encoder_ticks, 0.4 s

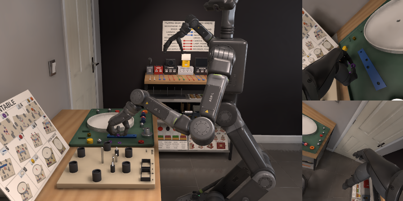R joints 80 87 -37 135 -88 95 -133, 305 -330 353, 0 0 -100, 100 0 0, 96, tips 15 -12 123, 21 106 124, 4 106 125, -13 107 122, -28 104 102. L joints 8 39 -8 113 22 -79 33, 446 344 26, 0 0 -100, -97 -24 0, 4, tips 17 -33 106, 18 -60 108, 6 -44 68, -10 -41 60, -21 -40 54. Torso joints 360. Base. Camera 40 1368 524, 23 -93 -28, -97 -24 1
2957,3043,1625,3582,1052,3130,529,96,15,-12,123,21,106,124,4,106,125,-13,107,122,-28,104,102,2141,2487,1961,3330,2294,1146,2426,4,17,-33,106,18,-60,108,6,-44,68,-10,-41,60,-21,-40,54,360,0,0,2048

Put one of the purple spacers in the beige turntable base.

2957,3043,1625,3583,1051,3130,530,96,15,-12,123,21,106,124,4,106,125,-13,107,122,-28,104,102,2168,2546,2027,3356,2388,1087,2396,1,17,-34,106,19,-57,107,6,-44,67,-10,-41,60,-21,-40,54,360,0,0,2048
